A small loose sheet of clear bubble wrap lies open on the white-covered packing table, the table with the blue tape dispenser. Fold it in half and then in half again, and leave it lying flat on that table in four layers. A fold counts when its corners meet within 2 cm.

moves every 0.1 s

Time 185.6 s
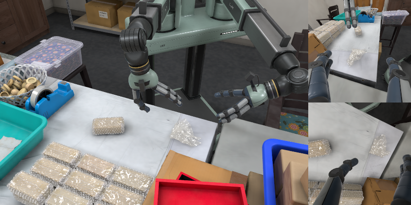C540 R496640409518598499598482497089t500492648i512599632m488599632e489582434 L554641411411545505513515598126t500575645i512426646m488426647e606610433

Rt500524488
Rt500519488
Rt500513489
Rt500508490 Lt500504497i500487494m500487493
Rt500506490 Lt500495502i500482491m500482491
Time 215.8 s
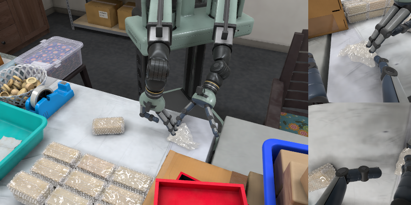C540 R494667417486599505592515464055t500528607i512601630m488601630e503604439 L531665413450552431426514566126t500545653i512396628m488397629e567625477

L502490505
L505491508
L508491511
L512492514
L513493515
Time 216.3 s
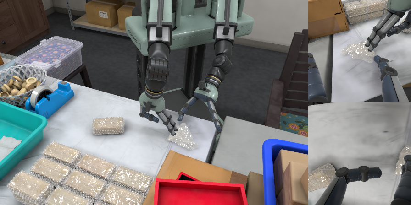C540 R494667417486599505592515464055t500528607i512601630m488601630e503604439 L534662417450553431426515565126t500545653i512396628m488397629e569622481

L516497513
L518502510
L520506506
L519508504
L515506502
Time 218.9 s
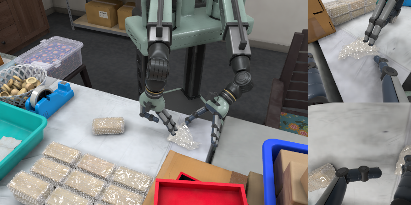C540 R494667417486599505592515464055t500528607i512601630m488601630e503604439 L535667410428553455456514589126t500545653i512396628m488397629e581628461

L495496498
L496495498t500501500
L496495498
L496495498
L496495498
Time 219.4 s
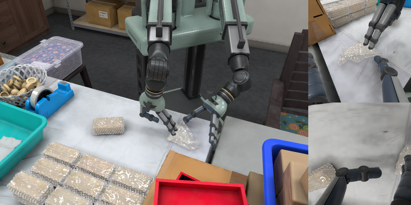C540 R494667417486599505592515464055t500528607i512600630m488601630e503604439 L533666409428553455456514588126t500545653i512396628m488397629e579626461

L496496498
L497496498
L498497498
hold
hold
hold
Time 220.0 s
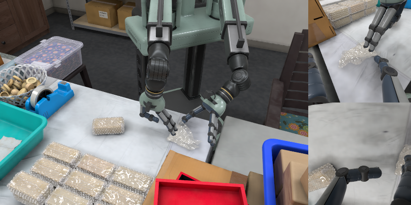C540 R494667417486599505592515464055t500528607i512600630m488601630e503604439 L532665409428553455456515588126t500546653i512396628m488397629e578625460

L499499499
L497498499
L496498499501500501500
L496497499
L496498499
L496499498
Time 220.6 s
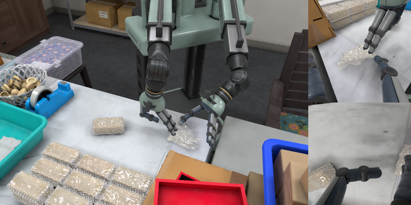C540 R494667417486599505592515464055t500528607i512600630m488601630e503604439 L531664409427552455455513588126t500545653i512396628m488397629e577625459

L496500498
L497500498
L497500499
L497500499
hold
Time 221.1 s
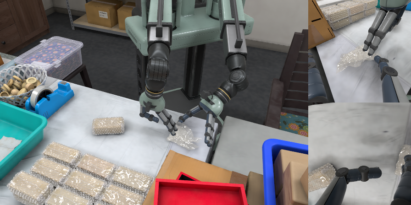C540 R494667417486599505592515464055t500528607i512600631m488601630e503604439 L529664408427552456456513589126t500546653i512396628m488397629e576625459

hold
hold
L499498499
L499497500
L499495500499500499500
L498495500
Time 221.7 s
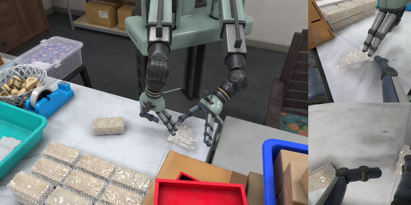C540 R494667417486599505592515464055t500528607i512600631m488601630e503604439 L529663408427552456456514589126t500546653i512396628m488397629e575624459

L497495499
L496496499
L496498499
hold
L498501499
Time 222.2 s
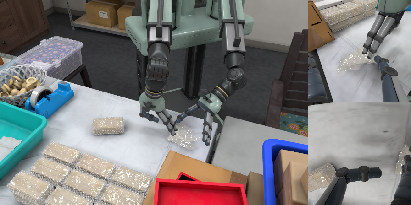C540 R494667417486599505592515464055t500528607i512600631m488601630e503604439 L527662408428553455456515588126t500546653i512396628m488397629e574623459

L498503500
L499505500
L499505500
L500504499
hold
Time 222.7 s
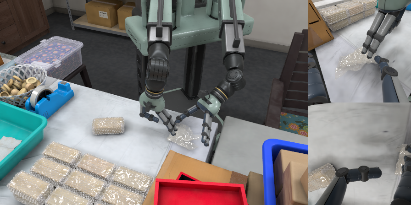C540 R494667417486599505592515464055t500528607i512600631m488601630e503604439 L527664408428553455456514589126t500547653i512396628m488397629e574625459

hold
hold
L501501500
L502501500
L503502500
L504502500
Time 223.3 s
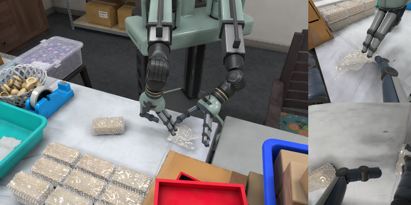C540 R494667417486599505592515464055t500528607i512600631m488601630e503604439 L527664408428553455456514589126t500547653i512396628m488397629e574625459

L504502500
L504501500
L504501500
L504502500
L504502500
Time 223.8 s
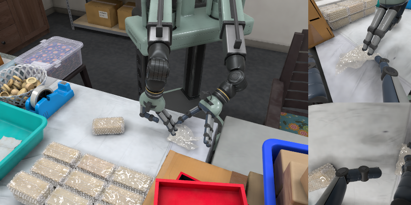C540 R494667417486599505592515464055t500528607i512600630m488601630e503604439 L529665408428553455456514589126t500547653i512396628m488397629e575626459

L504502500
L503502500
L503502500
hold
hold
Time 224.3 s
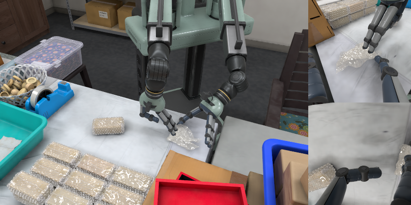C540 R494667417486599505592515464055t500528607i512600630m488601630e503604439 L530666408428553455456514588126t500547653i512396628m488397629e576626459

L501500500
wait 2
L500497499501500501500
L499495499
L498493498
L498493498
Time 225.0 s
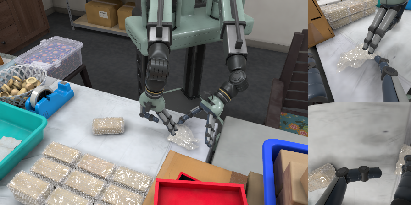C540 R494667417486599505592515464055t500528607i512600630m488601630e503604439 L530665408427552456456513589126t500547653i512396628m488397629e577626459

L497493498
L496494499
L495495499
L495495499
L495497500
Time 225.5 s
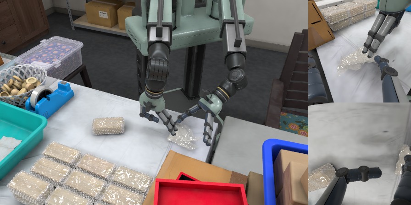C540 R494667417486599505592515464055t500528607i512600630m488601630e503604439 L528663408427552456456513589126t500546653i512396628m488397629e575624459

L495499500
L495501501
L495502501
L496503501
L498504501
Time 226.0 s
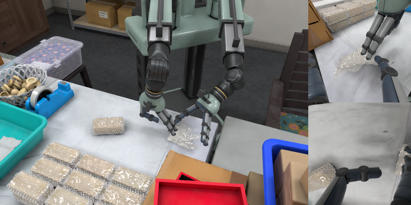C540 R494667417486599505592515464055t500528607i512600630m488601630e503604439 L526663408427552456456513589126t500546653i512396628m488397629e574624459

L499505500
L500506500
L500506500
L500505500
L500504499
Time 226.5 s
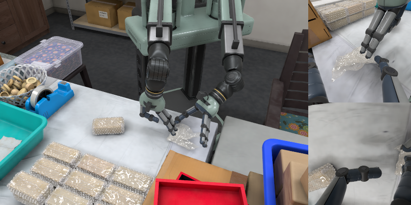C540 R494667417486599505592515464055t500528607i512600630m488601630e503604439 L526665409427552456456513589126t500546653i512396628m488397629e573626459

L500502499
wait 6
L501501500
L502501500
L504500500
L504500500
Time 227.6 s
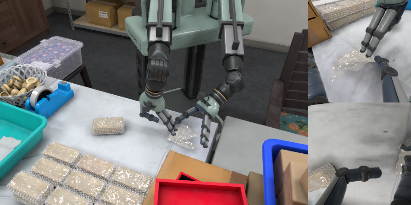C540 R494667417486599505592515464055t500528607i512600630m488601630e503604439 L526666409427552456456513589126t500547653i512396628m488397629e574626459

L505500501
L505500501
L505501501
L504501501
L504501501
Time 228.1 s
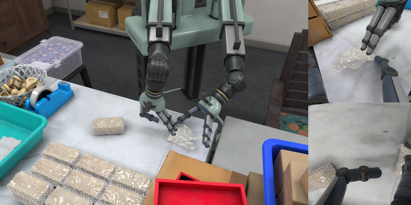C540 R494667417486599505592515464055t500528607i512600630m488601630e503604439 L528666409427552456456513589126t500547653i512396628m488397629e575627460

L504501501
hold
hold
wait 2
L502499500
L504498501
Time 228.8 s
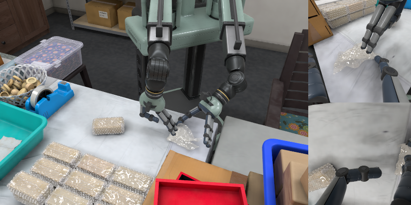C540 R494667417486599505592515464055t500528607i512600630m488601630e503604439 L529666409427552456456513589126t500547653i512396628m488397629e576627460

L506496502
L506496503
L507495504
L509494506
L510493507
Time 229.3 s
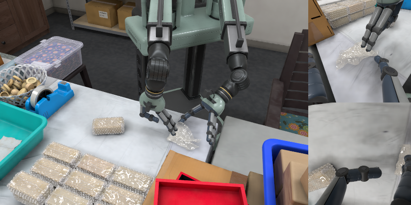C540 R494667417486599505592515464055t500528607i512600630m488601630e503604439 L532665411427552456456513589126t500546653i512396628m488397629e578626461

L511493508500499500500
L510495510500496500500
L509496513500492500500
L507497517500487500500
L505498520500484500500
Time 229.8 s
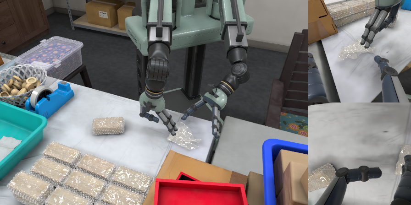C540 R494667417486599505592515464055t500528607i512600630m488601630e503604439 L535663416432552449447513584126t500546653i512396628m488397629e579624469

L505499521500481500500
L504500521500481500500
L504499515500486500500
L502499509
hold
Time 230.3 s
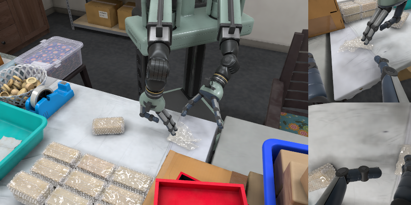C540 R494667417486599505592515464055t500528607i512600630m488601630e503604439 L537663422443552437432513572126t500546653i512396628m488397629e575622484

hold
hold
hold
R500497500501500501500
R500493500500500500500
R500489500
